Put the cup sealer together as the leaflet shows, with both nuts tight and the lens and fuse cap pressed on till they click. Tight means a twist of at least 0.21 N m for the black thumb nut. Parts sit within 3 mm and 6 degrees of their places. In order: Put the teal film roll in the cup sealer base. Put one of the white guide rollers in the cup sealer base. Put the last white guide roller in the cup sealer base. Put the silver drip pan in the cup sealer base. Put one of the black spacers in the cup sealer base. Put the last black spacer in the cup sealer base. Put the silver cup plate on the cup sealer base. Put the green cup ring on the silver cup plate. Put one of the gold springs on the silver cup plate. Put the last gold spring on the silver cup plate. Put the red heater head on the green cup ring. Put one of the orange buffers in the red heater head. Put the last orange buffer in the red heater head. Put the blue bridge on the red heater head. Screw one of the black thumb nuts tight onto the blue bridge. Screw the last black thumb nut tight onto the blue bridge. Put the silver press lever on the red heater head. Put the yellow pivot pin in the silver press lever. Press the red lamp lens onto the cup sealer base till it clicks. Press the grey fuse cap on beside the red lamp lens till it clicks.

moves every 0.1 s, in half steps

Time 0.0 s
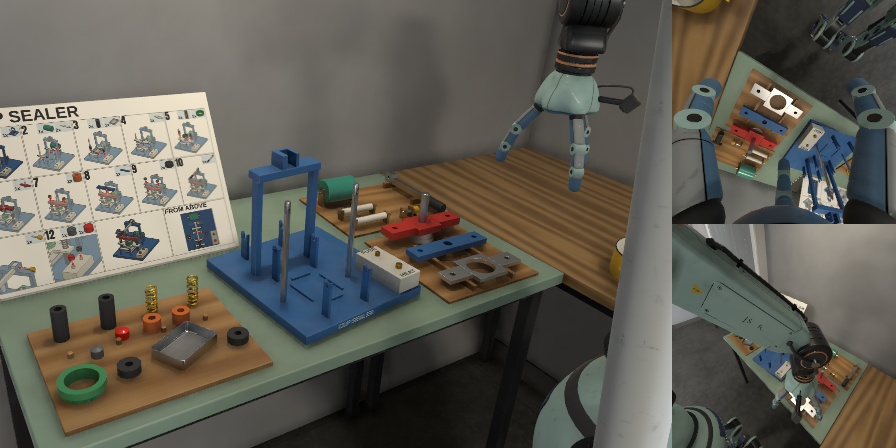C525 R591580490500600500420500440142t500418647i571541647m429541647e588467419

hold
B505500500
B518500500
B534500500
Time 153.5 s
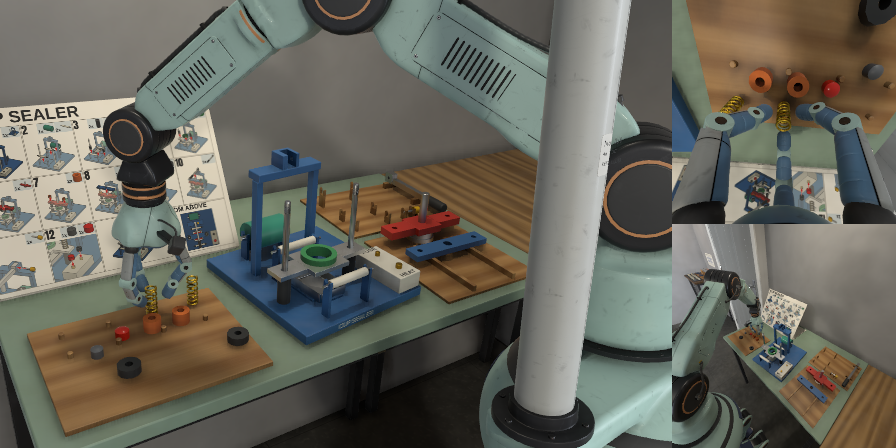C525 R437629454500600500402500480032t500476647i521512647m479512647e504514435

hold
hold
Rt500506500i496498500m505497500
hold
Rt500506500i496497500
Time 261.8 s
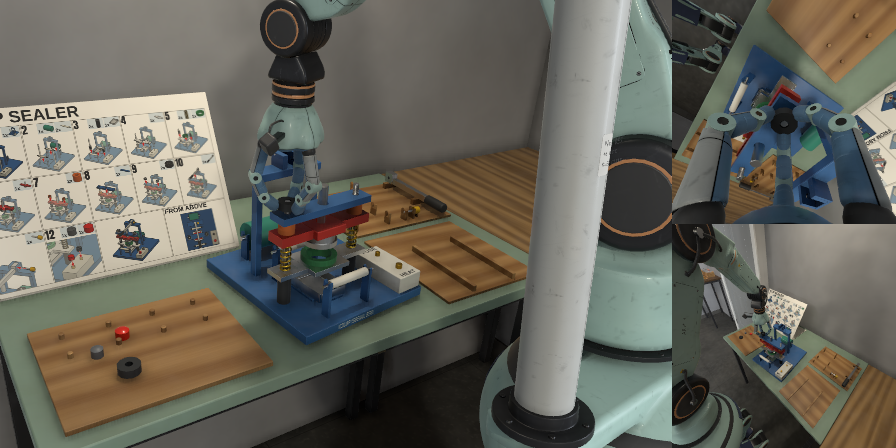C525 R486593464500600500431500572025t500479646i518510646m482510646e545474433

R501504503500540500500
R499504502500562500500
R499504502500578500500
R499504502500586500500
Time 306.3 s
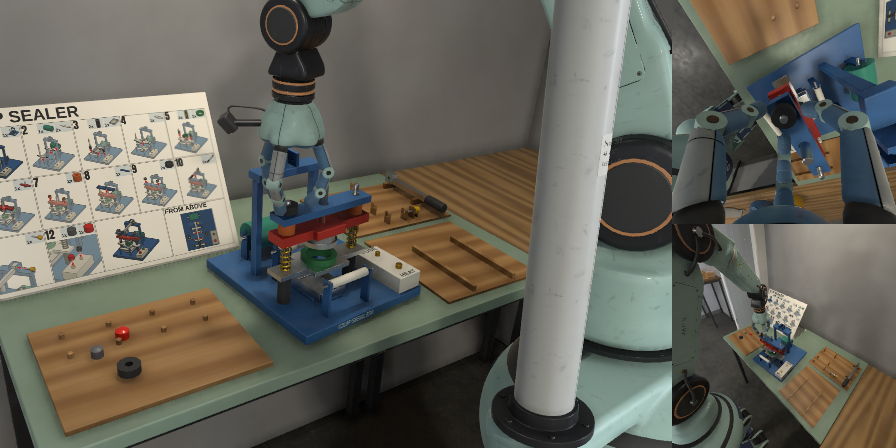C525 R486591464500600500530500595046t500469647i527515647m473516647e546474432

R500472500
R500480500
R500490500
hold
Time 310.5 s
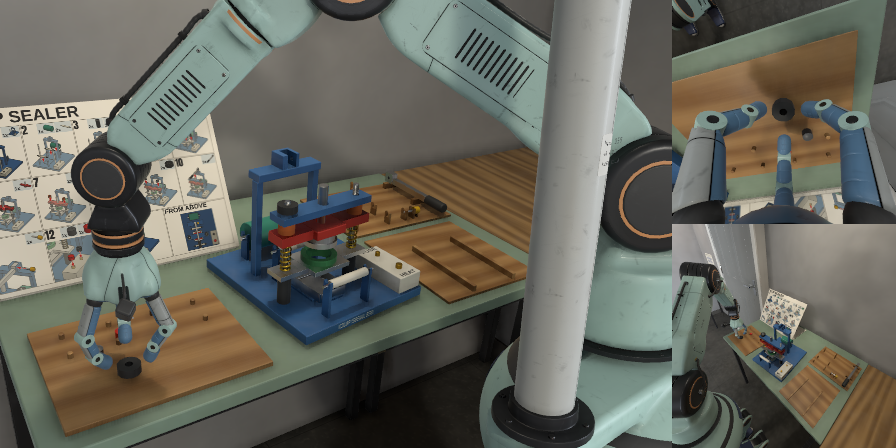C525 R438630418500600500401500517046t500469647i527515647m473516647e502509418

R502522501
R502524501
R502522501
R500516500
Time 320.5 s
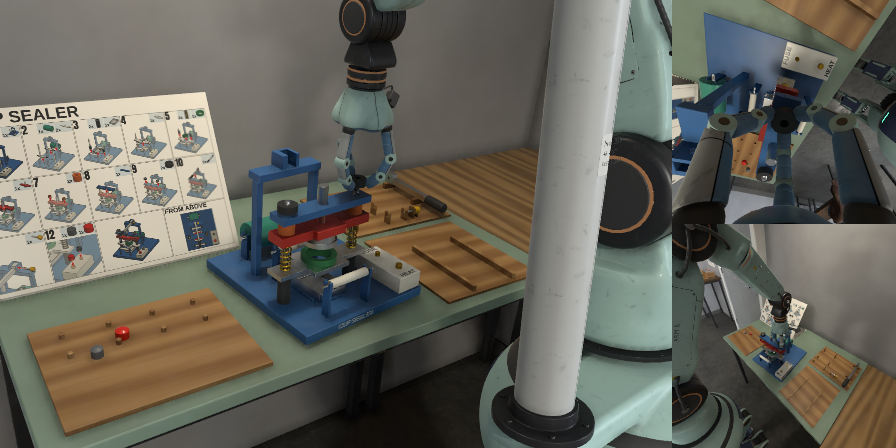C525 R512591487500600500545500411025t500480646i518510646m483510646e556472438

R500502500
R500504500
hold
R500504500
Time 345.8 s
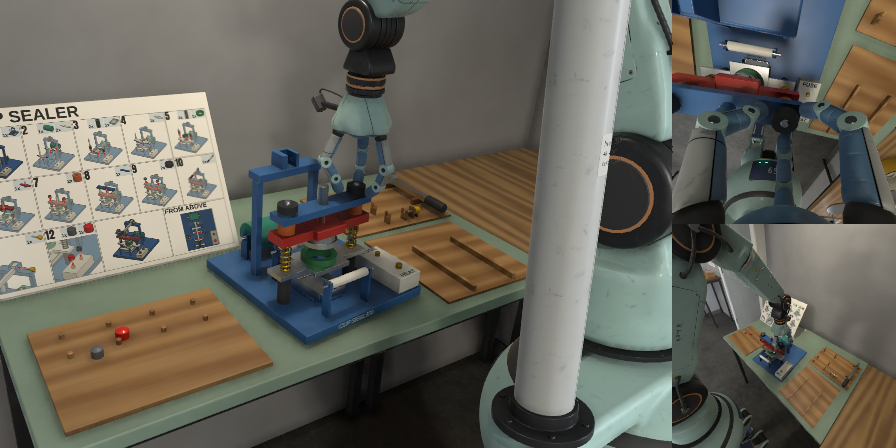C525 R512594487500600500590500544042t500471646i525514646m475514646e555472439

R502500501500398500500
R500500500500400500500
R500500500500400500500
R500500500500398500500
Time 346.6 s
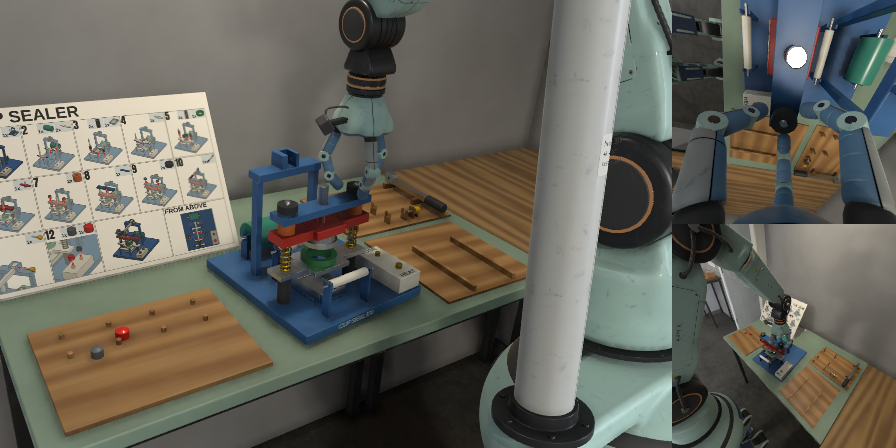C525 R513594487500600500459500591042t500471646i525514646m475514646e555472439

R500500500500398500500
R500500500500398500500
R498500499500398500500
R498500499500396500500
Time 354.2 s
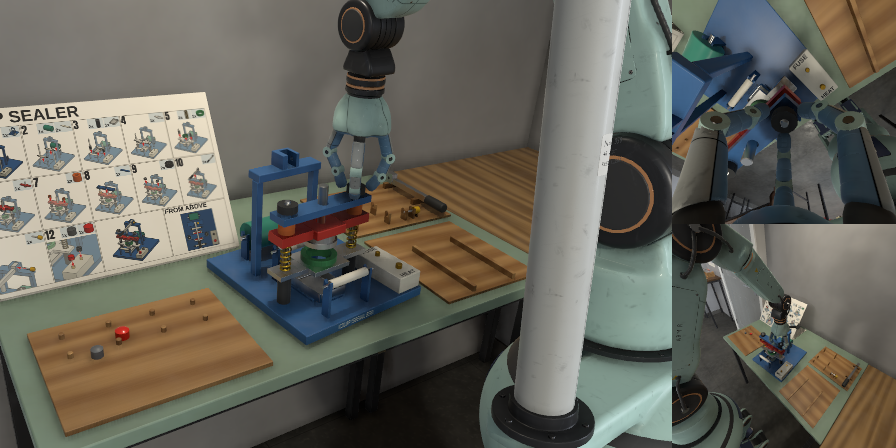C525 R512594487500600500581500442040t500472646i525513646m476514647e555472439

Rt500498500
R500500500500488500500
R500500500500468500500
R500500500500442500500
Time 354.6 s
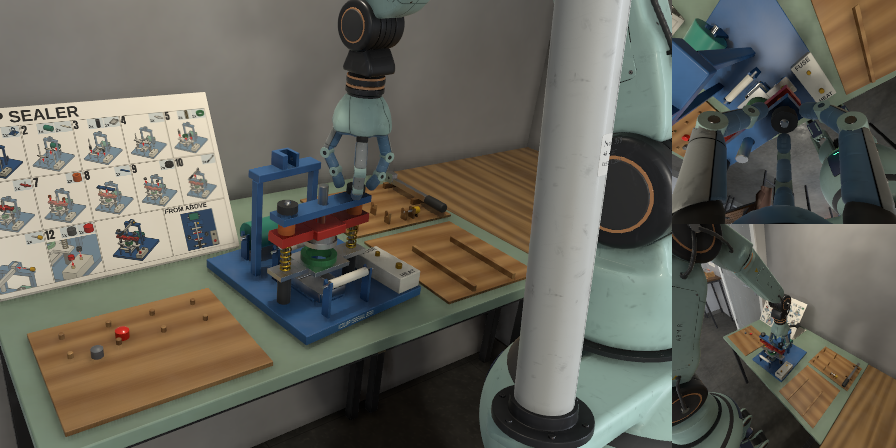C525 R512594487500600500590500456042t500471646i525514646m475514647e555472439

R502500501500418500500
R502500501500404500500
R500500500500398500500
R498500499500398500500
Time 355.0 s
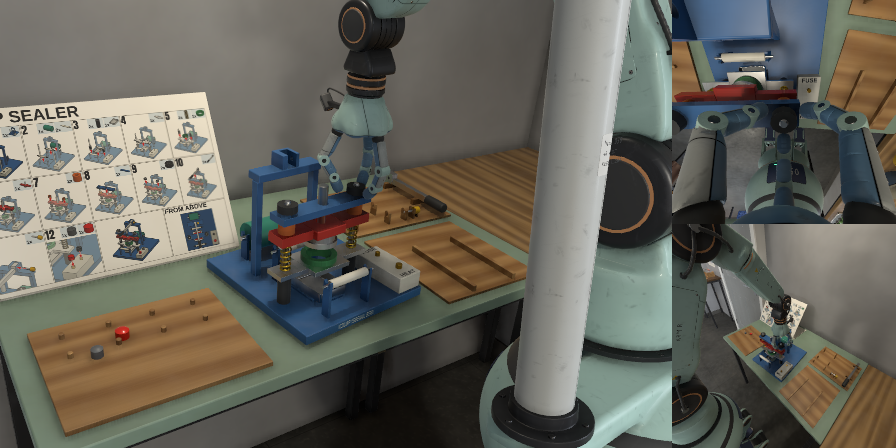C525 R513594487500600500596500526042t500471646i525515646m475514647e555472439

R500500500500396500500
R500500500500396500500
R500500500500398500500
R500500500500400500500
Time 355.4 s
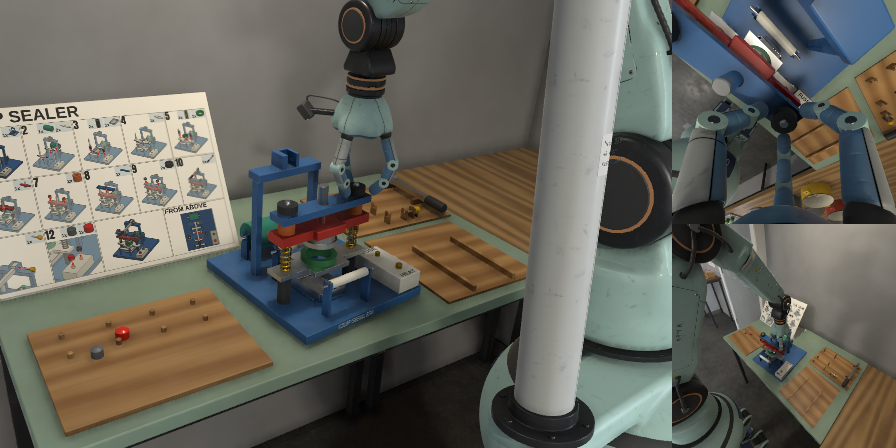C525 R513594487500600500550500586042t500471646i525515646m475514647e555472439

R502500501500396500500
R502500501500398500500
R500500500500396500500
R500500500500398500500
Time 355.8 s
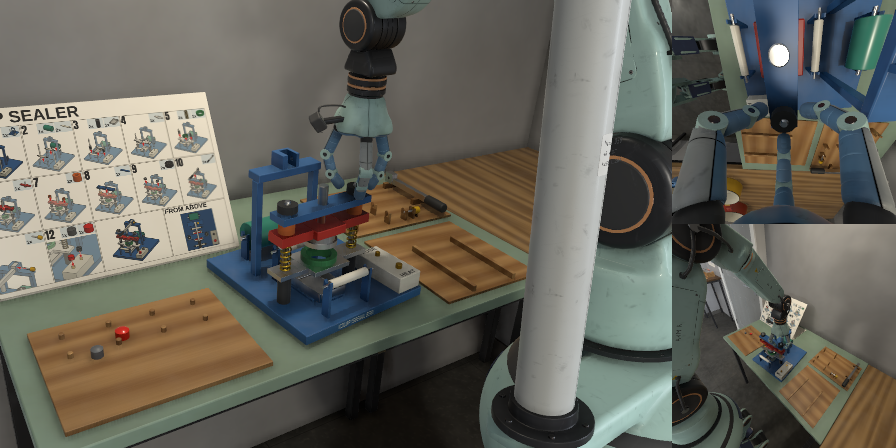C525 R513594487499600500476500597042t500471646i525515646m475514647e555472439

R500500500500396500500
R500500500500398500500
R500500500501398498500
R500500500501398498500
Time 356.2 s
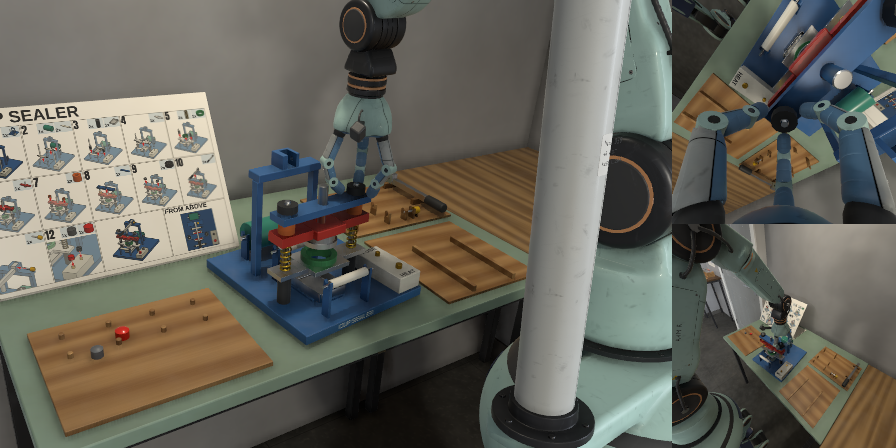C525 R513594488500600500415500553042t500471646i525515646m475514647e555472439

R498500499500396500500
R497500501500396500500
R500500500500398500500
R500500500500396500500
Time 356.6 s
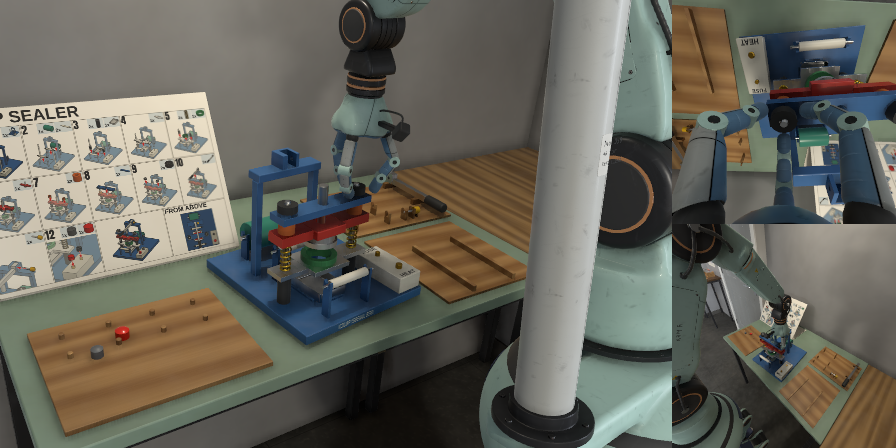C525 R513594488499600500402499478042t500471646i525515646m475514647e555472439

R500500500500396500500
R500500500501398498500
R500500500501400498500
R500500500500396500500
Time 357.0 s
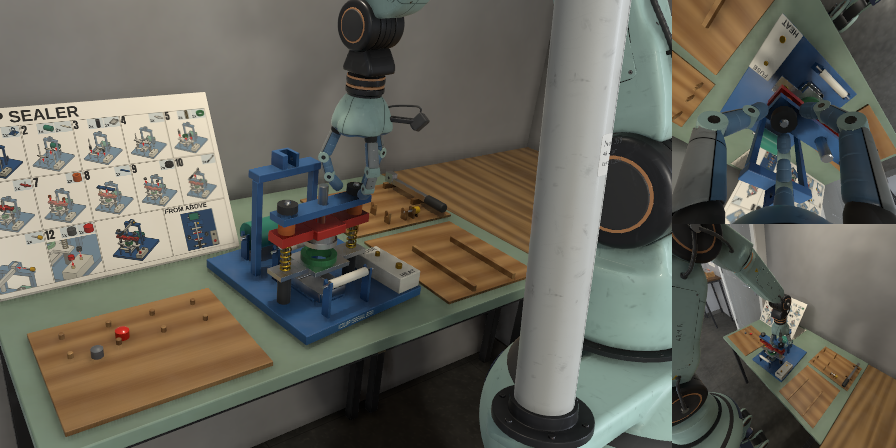C525 R513594488500600500445500417042t500471646i525515646m475514647e555473439

R500500500500396500500
R500500500500396500500
R500500500500398500500
R500500500500408500500
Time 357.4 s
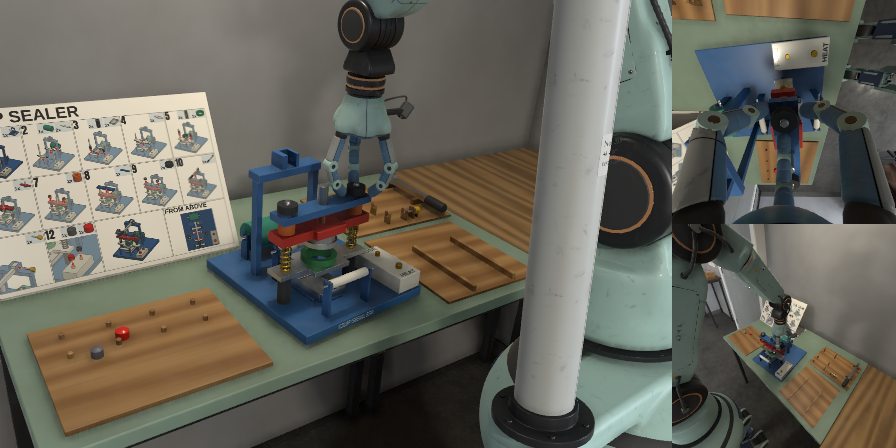C525 R513594488500600500518500402042t500471646i525515646m475514647e555473439

R500500500500430500500
R501500498500456500500
R500500500500482500500
R500500500
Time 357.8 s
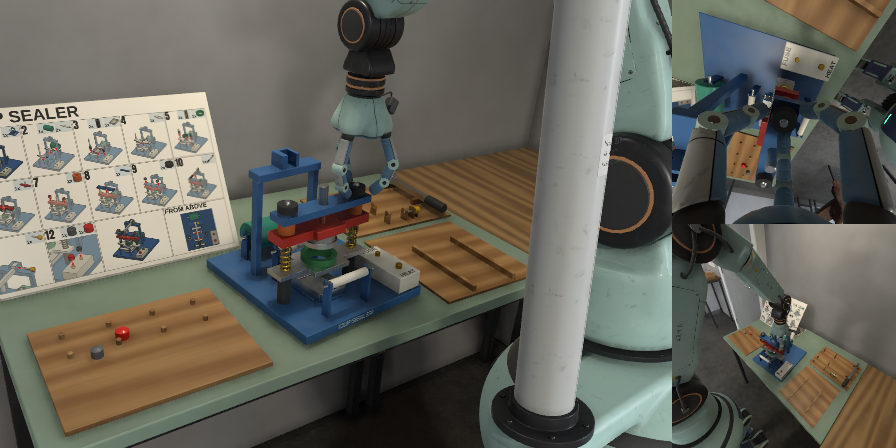C525 R513594487500600500544500410042t500471646i525515646m475514647e555473439

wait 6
Rt500504500i497498500m504498500
hold
Rt500504500i497498500m504498500
Rt500504500i496498500m504497500
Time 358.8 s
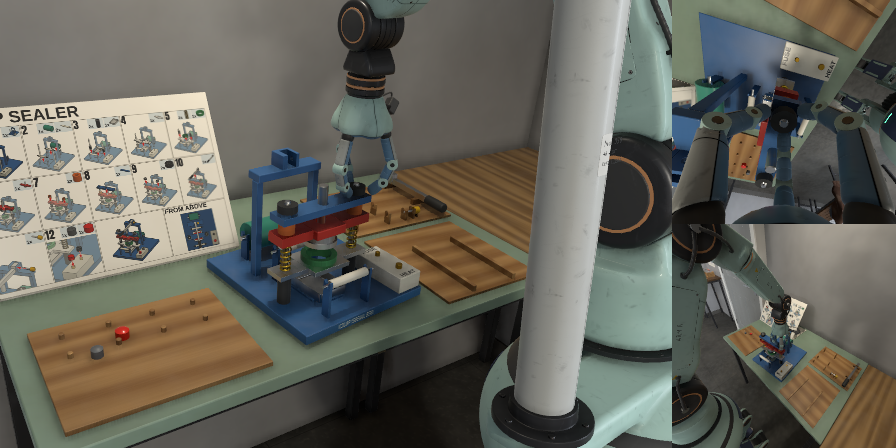C525 R513594487500600500544500410035t500475646i522513646m478513647e555473439

Rt500504500m504497500
Rt500504500i496498500m504498500
Rt500504500i496498500m505498500
Rt500501500i499499500m502499499
Rt500507497i491494496m510494495
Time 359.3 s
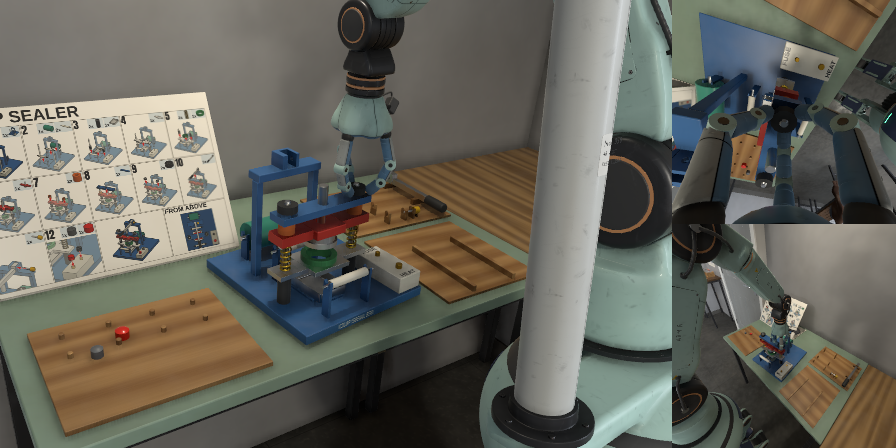C525 R513594487500600500544500410028t500478647i520512647m482511647e555472439

R500502500t500515493i482489490m519489489
Rt500519490i477486485m524486484
Ri478487486m523486485
R500500500500506500500
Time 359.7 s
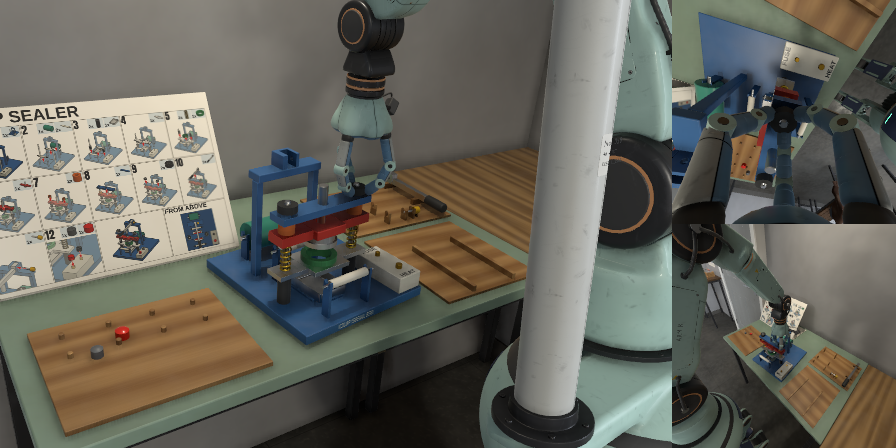C525 R513594487500600500543500410024t500480646i518511645m483510646e555473439

R500498500500522500500i479487487m522486486
R500500500500542500500
R500500500500558500500
R500500500500568500500
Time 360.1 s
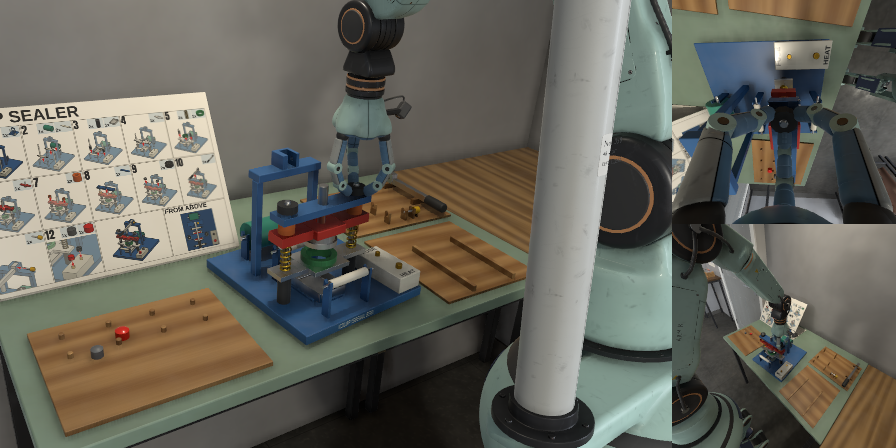C525 R512594487500600500510500401024t500480646i518511645m484510646e555473439

R500500500500572500500
R500500500500572500500
R500498500500572500500
R500500500500572500500
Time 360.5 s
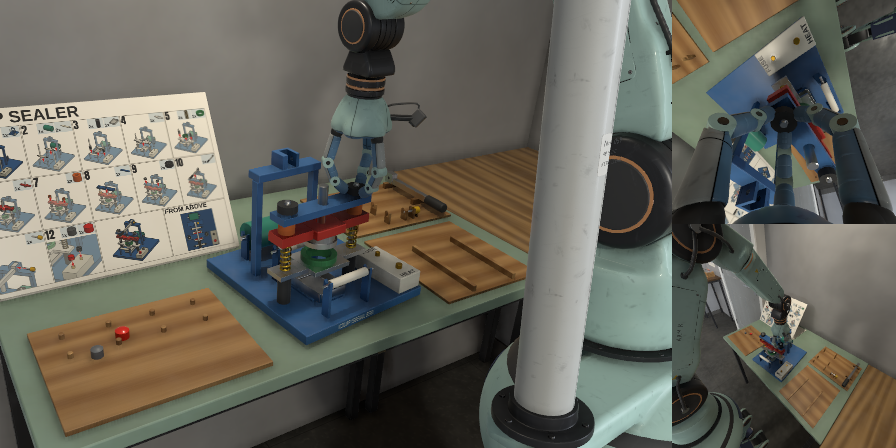C525 R512594487500600500457500410024t500480646i518511645m484510646e555473439

R501500498500574500500
R501500498500572500500
R501500498500572500500m521485486
R501500498500572500500
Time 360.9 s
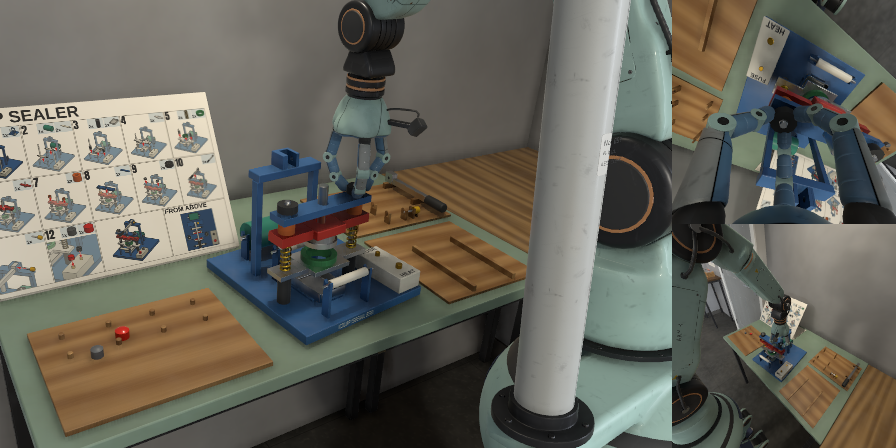C525 R512594487500600500416500445024t500480646i517511645m483510646e555472439

R501500498500572500500
R500500500500566500500
R501498498499550502500
R501498498499530502500
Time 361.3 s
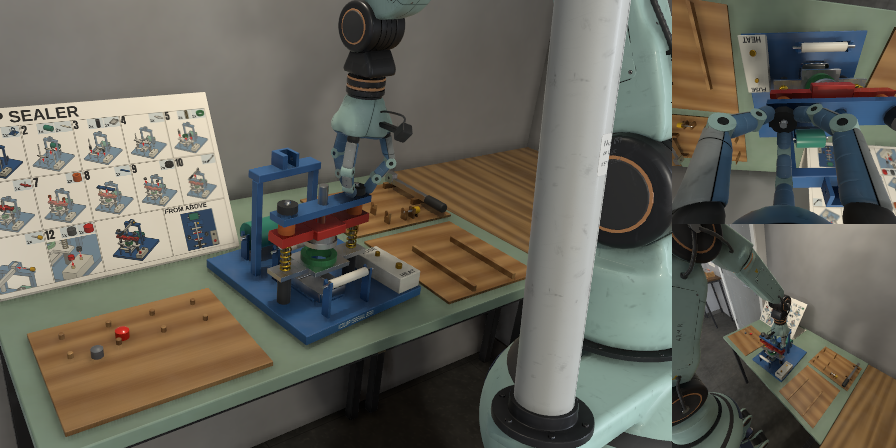C525 R513594488499600500401499485024t500480646i517511645m483510646e555472439

R501500498500514500500
hold
hold
R500498500498524499500
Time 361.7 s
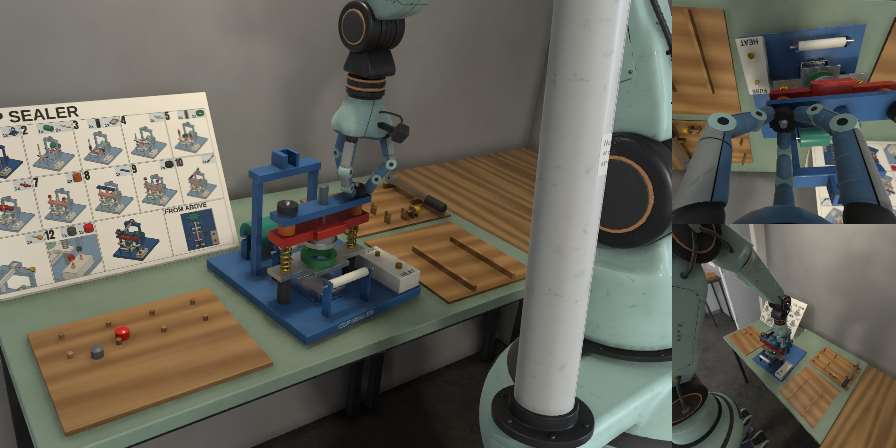C525 R513594488500600500400500491024t500480646i517511645m483510646e555472439

R500498500498550499500
R500500500500560500500
R501500498500556500500m521484486
R501498498500536500500
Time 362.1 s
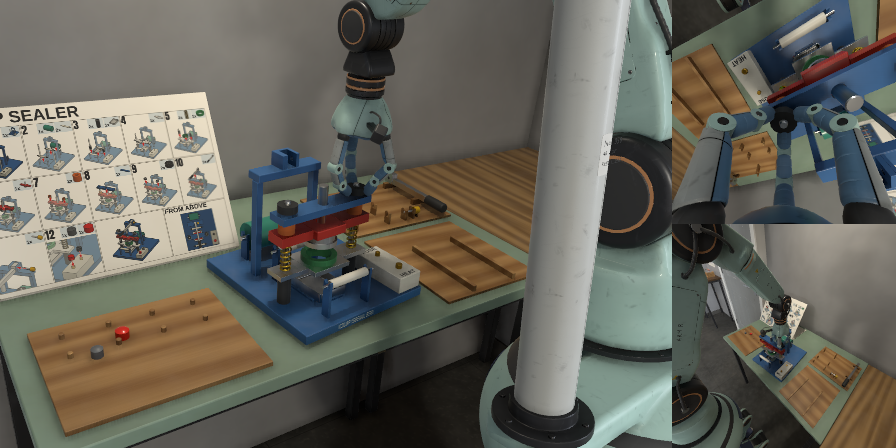C525 R513594488500600500405500532024t500480646i517511645m483510646e555473439

hold
hold
Ri480487488m520484486
R501500498500504500500
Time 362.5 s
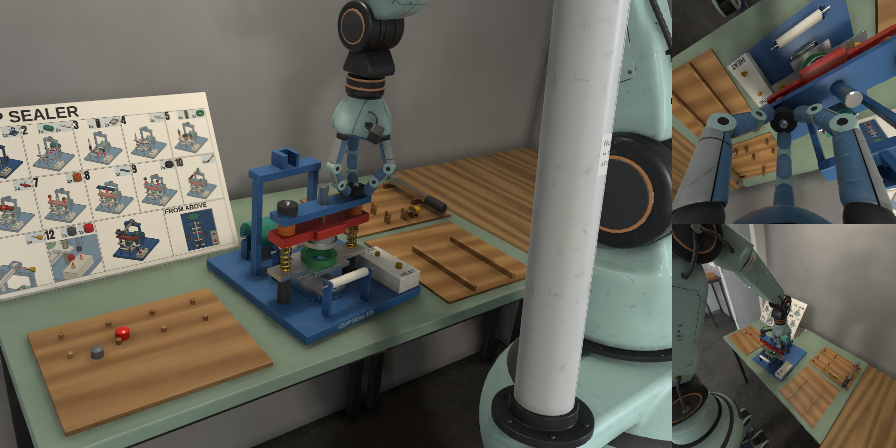C525 R513594488500600500406500534024t500480646i518511645m483510646e555473439

R501500498500524500500
R501500498500546500500
R501500498500558500500
R501500498500556500500
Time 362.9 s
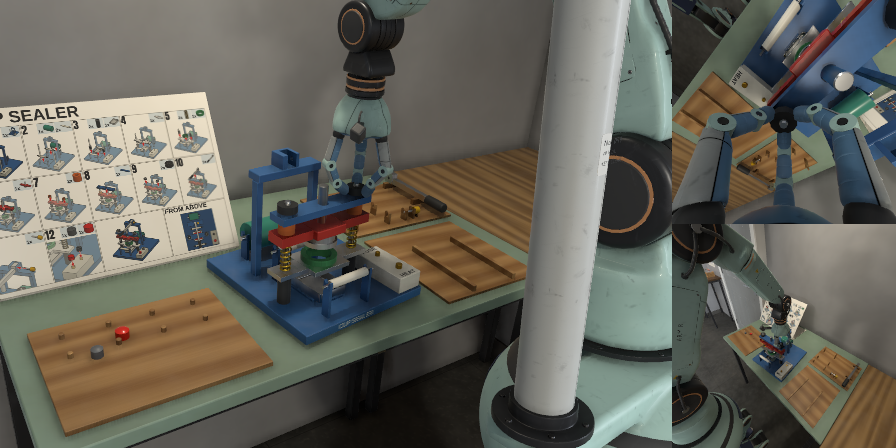C525 R513594488500600500423500564024t500480646i518510645m483510646e555473439

R501500498499536502500
hold
R499500497500502500500m519482487
hold
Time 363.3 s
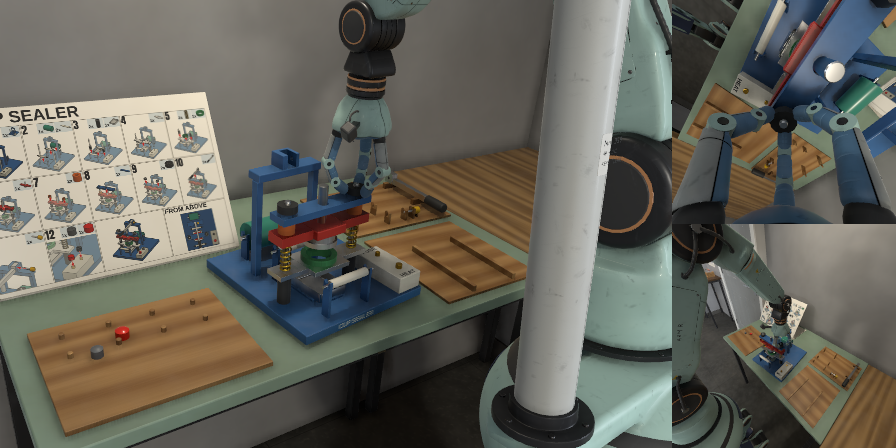C525 R513594488500600500430500571024t500480646i518510645m484510646e555473439

hold
R499500497500516500500
R499500497500532500500
R499500497500536500500
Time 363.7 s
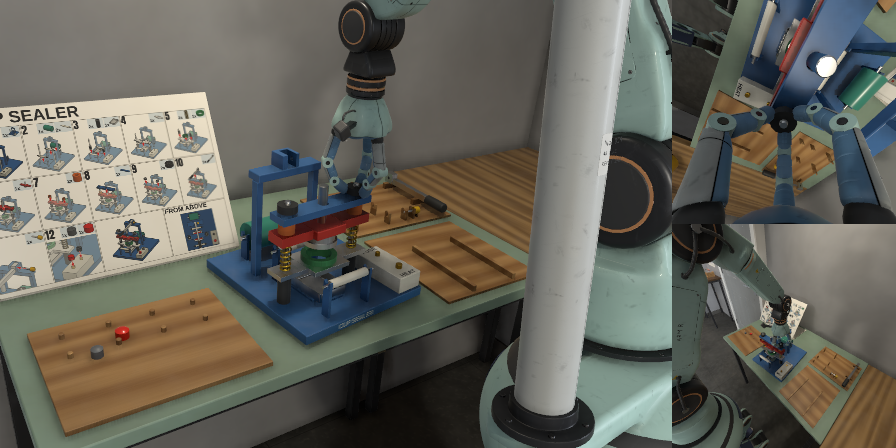C525 R513594488500600500441500581024t500480646i518510645m484510646e555473439

R499500497500538500500
R499500497500538500500
R499500497500536500500i478489488m518481487
R499500497500524500500
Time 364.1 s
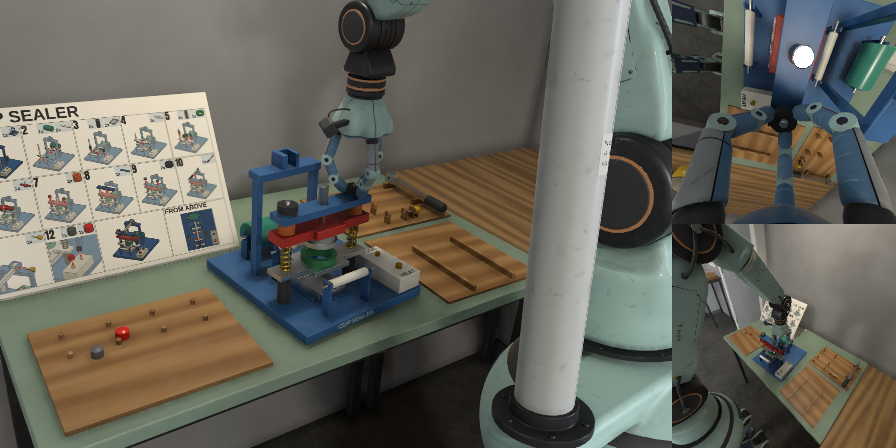C525 R513594488500600500464500593024t500480646i519509645m484511646e555473439

hold
hold
R497500496499516502500t500518491i477490488m517479487
R499500497499532502500
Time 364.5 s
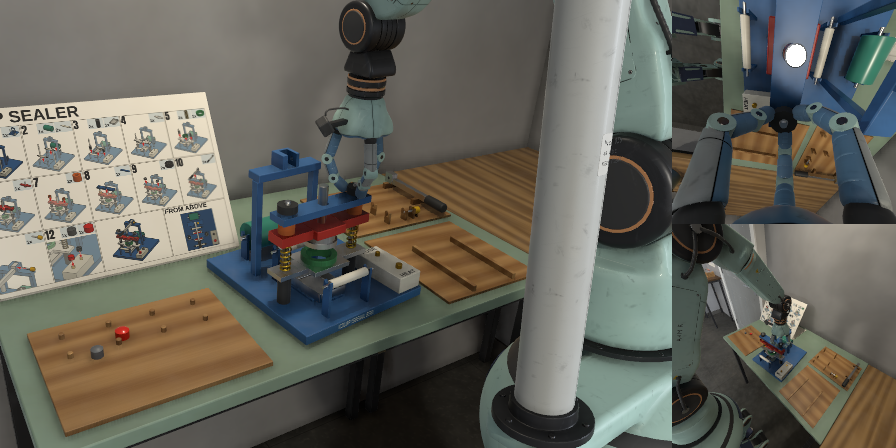C525 R513594488500600500472500596024t500480646i519509646m484511646e555473439

R499500497500538500500
R497500496500538500500
R497500496500538500500i477492487m516478486
R498500499500536500500
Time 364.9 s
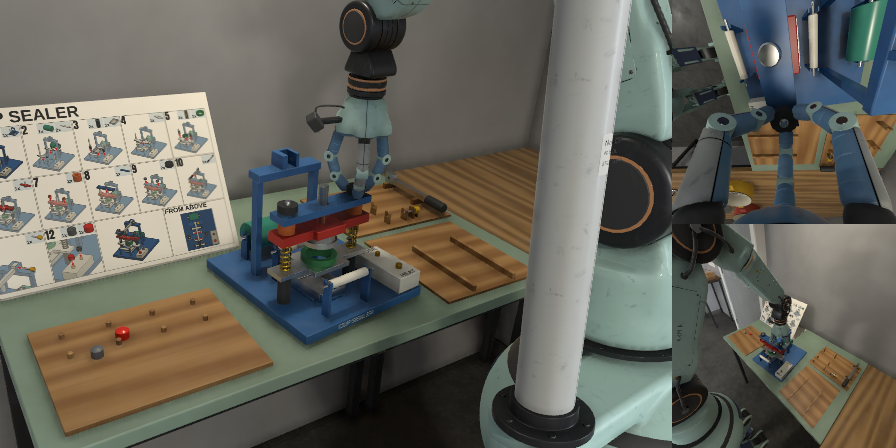C525 R513594488500600500499500600024t500480646i519508646m485512646e555473439

R496500498500524500500
Ri476494488m515476486
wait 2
Rt500509496i487496495m509488494
Rt500499500i500499500m501500500
Rt500498500i502501500m498501500
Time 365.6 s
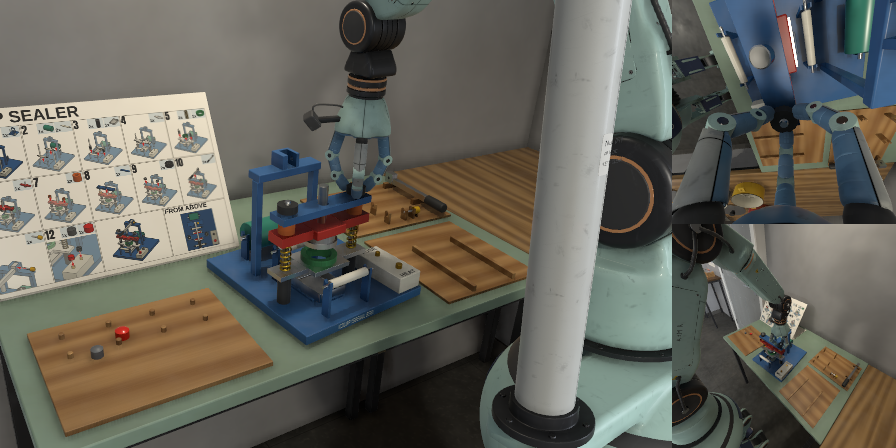C525 R513594488500600500505500600026t500479646i520508646m485513646e555473439

Rt500496500i503502500m496501500
Rt500494500i505504500m492502500
Rt500493500i504505500m491501500
Rt500496500m491500500
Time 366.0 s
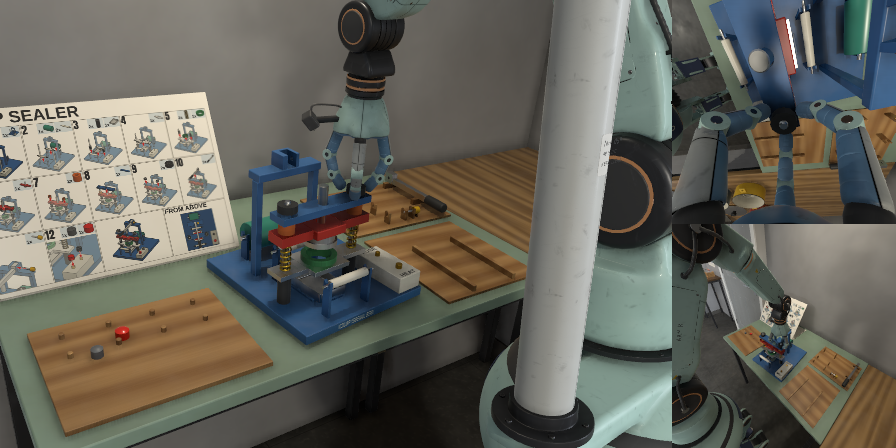C525 R513594487500600500506500600038t500473646i524511646m478515646e555473439

Rm496500500
R500498500m499500500
R500492500t500500501i500501501
R500484500
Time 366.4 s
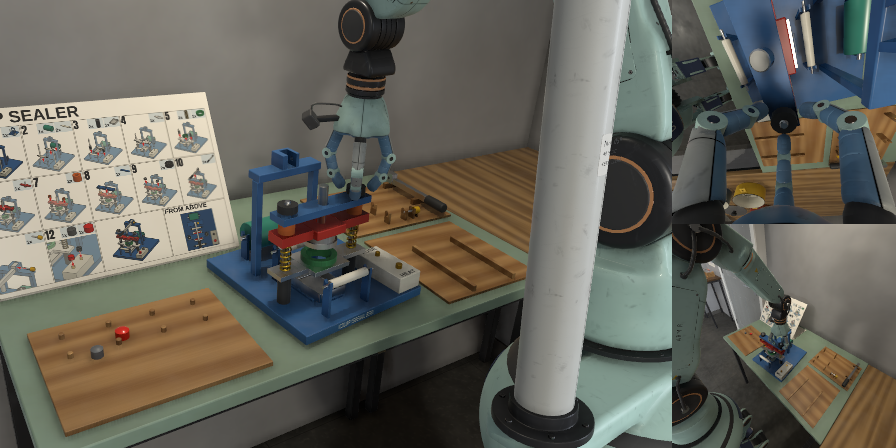C525 R513594487500600500506500600043t500471646i525514646m474515646e555472439

R500478500
R499476502
R500474500
R500478500
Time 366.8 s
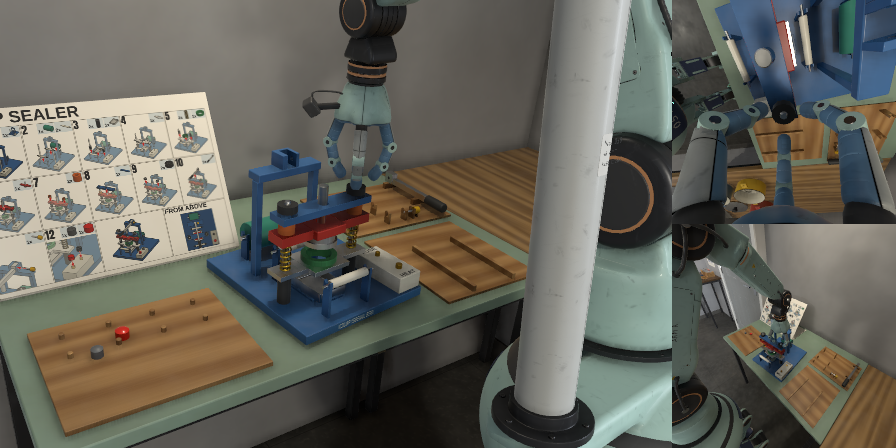C525 R513588487500600500506500600043t500471647i525514647m474515646e557471436

hold
hold
hold
hold
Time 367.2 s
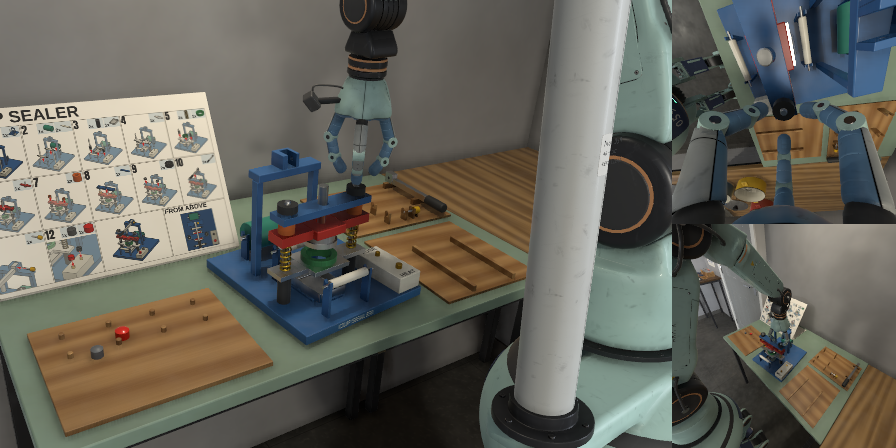C525 R512587487500600500506500600043t500471647i525514647m474515646e558470436

R513498511500494500500
R524494523500484500500
R537492538500474500500
R545492549500468500500
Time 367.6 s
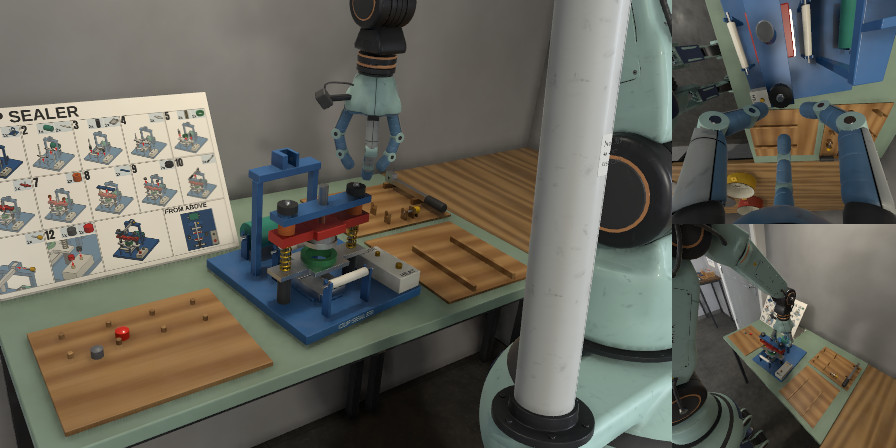C525 R517586492500600500495500600043t500471647i525514647m474515646e559470437

R542496554501466498500
R534502557504464497500
R528512561505462498500
R524518561505462498500
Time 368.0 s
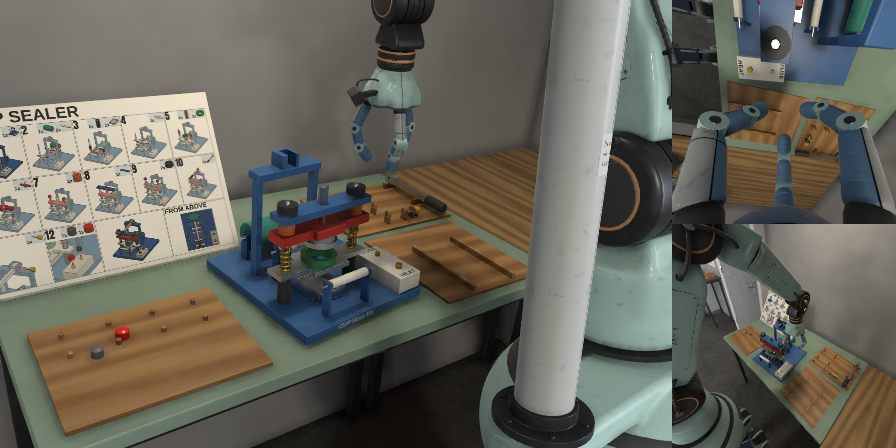C525 R525587505500600502468498595043t500471647i525514647m474515646e560472443

R521518562505462498500
R519518561505462498500
R518520558505464498500
R518520558505464498500
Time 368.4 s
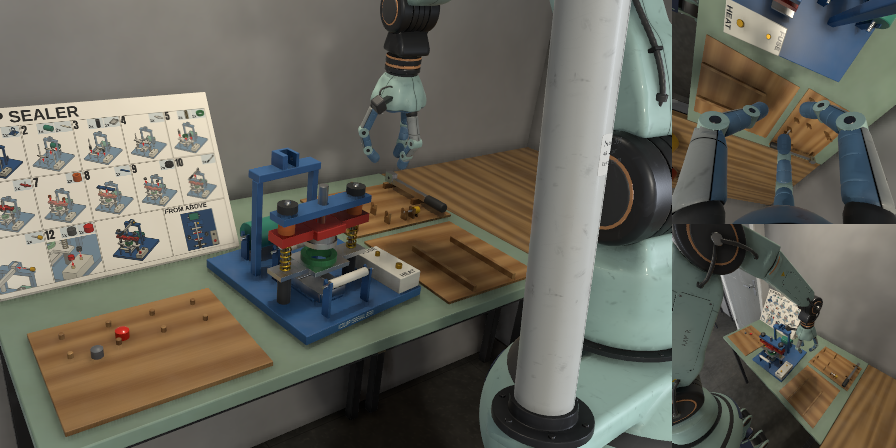C525 R530591518500600505443496582043t500471647i525514647m474515646e559477451

R519520561505462498500
R520520563505462498500
R519518565505462498500
R520518563505462498500
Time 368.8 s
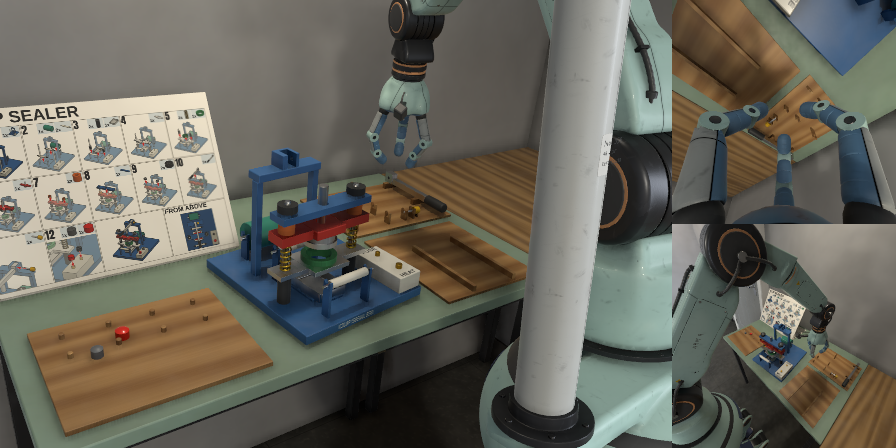C525 R534595532500600508422495562043t500471647i525514647m474515646e559483460

R521518562507462499500
R520516559507464499500
R519516561505464498500
R517518560505464498500
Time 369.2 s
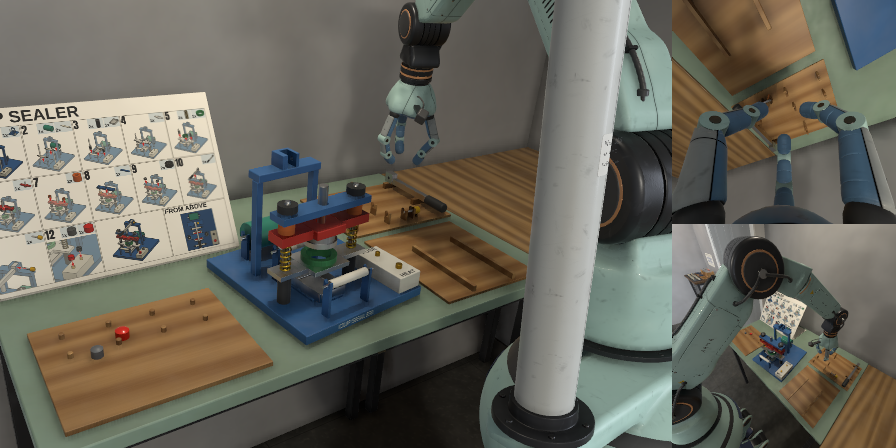C525 R538599545498599511408494538043t500471647i525514647m474515646e560489468

R518522562505462498500
R522522564505462498500
R522520564504462500500
R520518563506462501500
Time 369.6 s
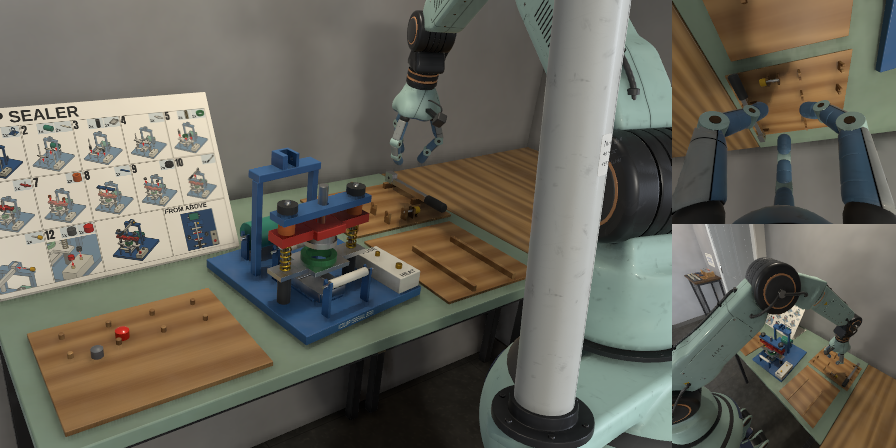C525 R542603559495599513401494510043t500471647i525514647m474515646e562498477

R519520561507462499500
R517524560505462498500
R517532562505462498500
R517538562507464499500
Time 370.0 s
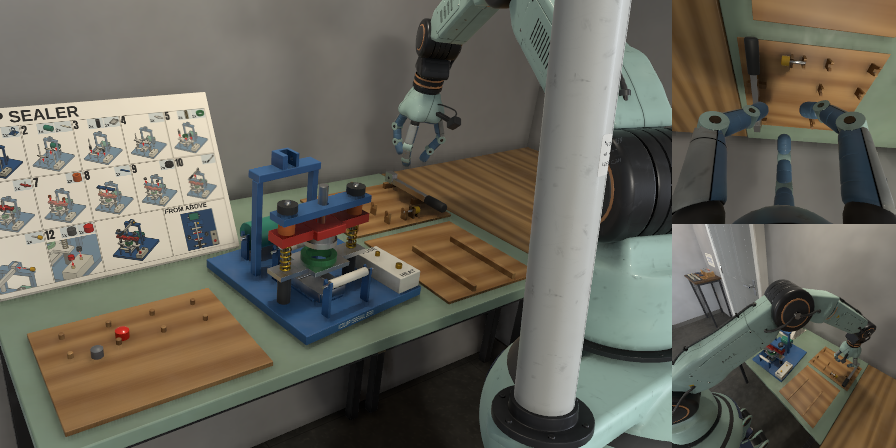C525 R546608573492599514402495481043t500471647i525514647m474515646e564510486

R516544559507464499500
R515550556508464497500
R513558551508466497500
R510558543505472498500
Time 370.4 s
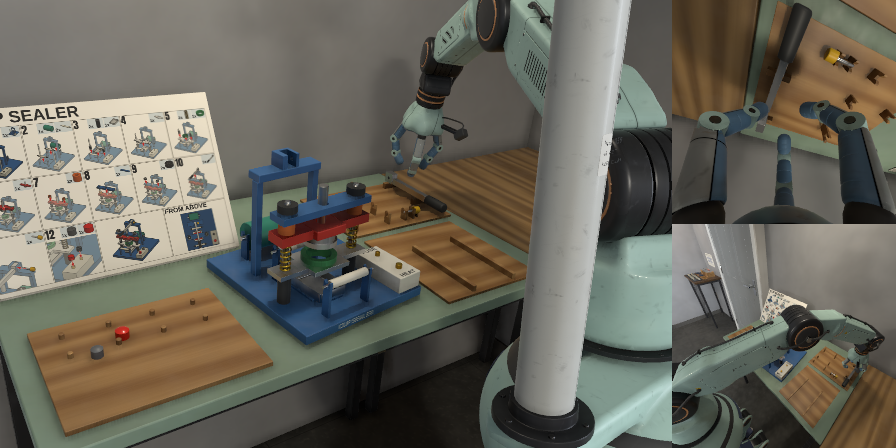C525 R549619585490598516411498455043t500471647i525514647m474515646e567527494

R506550532505478498500
R503534521504486500500
R502518510503494499500
hold
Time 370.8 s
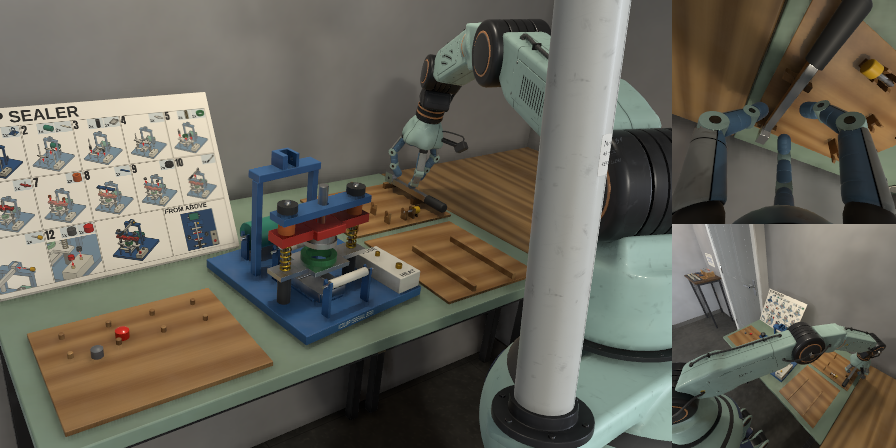C525 R550627590489598517416500445043t500471647i525514647m474515646e568539497

R500500500502500501500
hold
R500500500500500500500
hold
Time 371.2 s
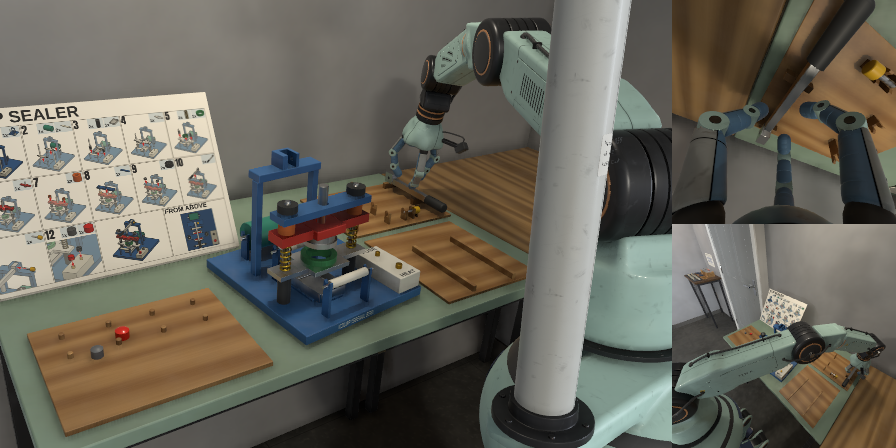C525 R550627590488598517416500445043t500471647i525514647m474515646e568539497

hold
R499502502
R496506503
R496510505
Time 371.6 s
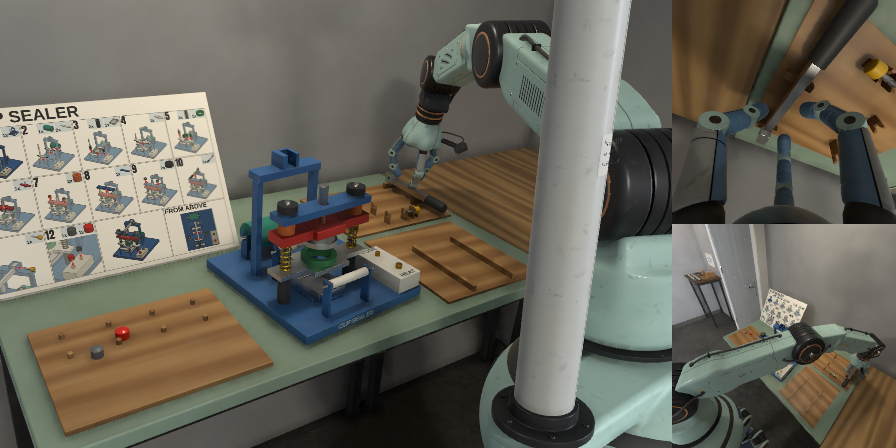C525 R550627590488598517417500445043t500471647i525514647m474515646e568540497

R496514505
R496516505
R496518505
R496516505
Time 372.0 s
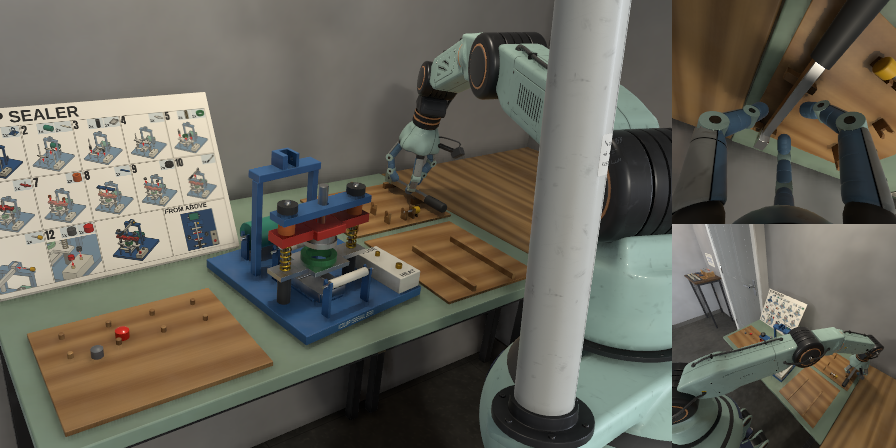C525 R549631591488598517416500445043t500471647i525514647m474515646e568545497

R496514503
R499512502
R499508502
hold
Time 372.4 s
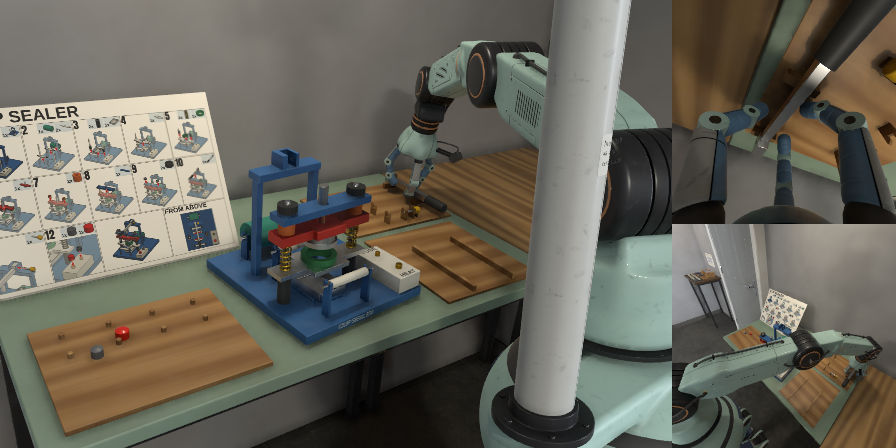C525 R548633591488598517416500445043t500471647i525514647m474515646e567548498

hold
hold
R500502500
R500504500
hold
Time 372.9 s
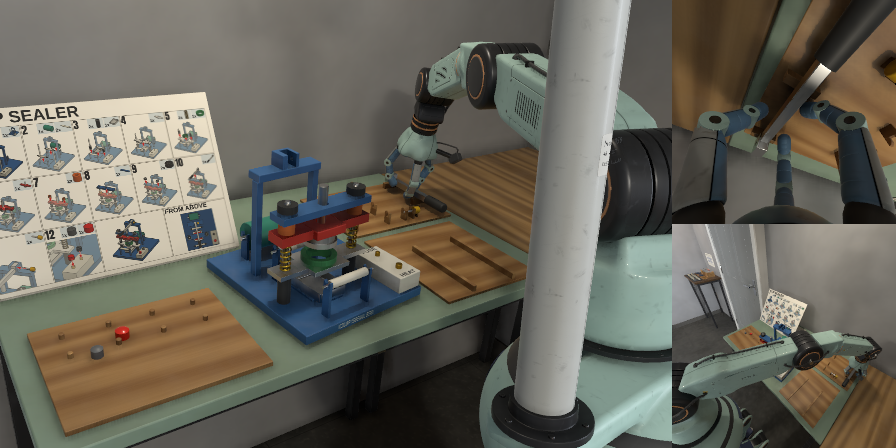C525 R548634591488598517416500445043t500471647i525514647m474515646e567548498

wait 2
Rt500506500i495497500m504498501
hold
Rt500506500i495497500m504497500
Rt500506500i495497500m505497500
